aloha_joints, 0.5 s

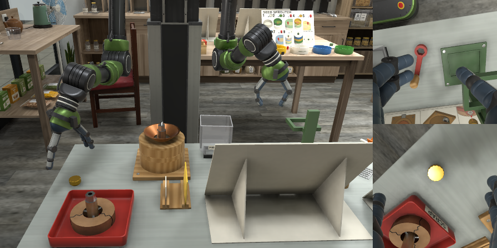R joints 10 8 96 -18 -68 -153, 562 -334 854, 0 -1 -100, -82 57 0, 126, tips 0 -76 146, 12 74 146, -12 75 147. L joints 8 -10 131 -39 -102 -129, 370 336 944, -5 2 -100, 25 97 1, 55, tips 0 37 145, 12 -35 146, -12 -36 146. Torso joints 656. Base. Camera 1419 -36 1356, -90 6 -43, 6 100 1
[0.144, -0.172, 2.286, -0.683, -1.783, -2.253, 0.44, 0.000, 0.037, 0.145, 0.012, -0.035, 0.146, -0.012, -0.036, 0.146, 0.168, 0.133, 1.682, -0.306, -1.181, -2.679, 1.00, 0.000, -0.076, 0.146, 0.012, 0.074, 0.146, -0.012, 0.075, 0.147, 0.656, 0.000, 0.000, 0.000]

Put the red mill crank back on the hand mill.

[-0.008, -0.201, 2.087, -0.687, -1.671, -2.103, 0.44, 0.000, 0.037, 0.145, 0.012, -0.036, 0.146, -0.012, -0.035, 0.147, 0.168, 0.133, 1.682, -0.306, -1.181, -2.679, 1.00, 0.000, -0.076, 0.146, 0.012, 0.074, 0.147, -0.012, 0.074, 0.147, 0.656, 0.000, 0.000, 0.000]
